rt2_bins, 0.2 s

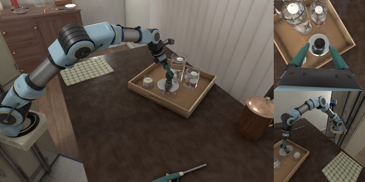R 682 -673 160, 27 -37 -89, -81 -59 0, 70. Camera -185 -787 739, 72 25 -65, 32 -95 0

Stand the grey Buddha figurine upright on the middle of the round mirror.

0 116 143 154 128 128 128 32
